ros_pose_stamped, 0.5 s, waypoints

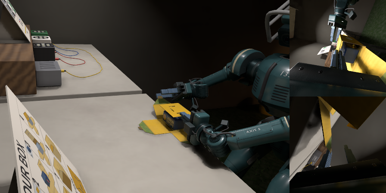R 542 -178 83, 100 0 0, 0 77 64, 40. L 539 6 65, 0 -100 0, -1 0 -100, 0. Base. Camera 1059 760 474, -40 -85 -36, -92 39 9
right_pose: {position: {x: 0.5423, y: -0.1781, z: 0.0826}, orientation: {x: 0.241, y: 0.665, z: 0.239, w: 0.665}}
right_gripper: {position: 0.0402}
left_pose: {position: {x: 0.5391, y: 0.0059, z: 0.0652}, orientation: {x: 0.003, y: -0.707, z: 0.708, w: 0.001}}
left_gripper: {position: 0.0004}
base: {forward: 0.0000, left: 0.0000, turn_left: 0.000}

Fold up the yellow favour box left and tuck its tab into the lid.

right_pose: {position: {x: 0.5422, y: -0.1767, z: 0.0863}, orientation: {x: 0.234, y: 0.668, z: 0.232, w: 0.667}}
right_gripper: {position: 0.0327}
left_pose: {position: {x: 0.5393, y: 0.0058, z: 0.0643}, orientation: {x: 0.002, y: -0.708, z: 0.707, w: 0.000}}
left_gripper: {position: 0.0011}
base: {forward: 0.0001, left: 0.0000, turn_left: 0.000}
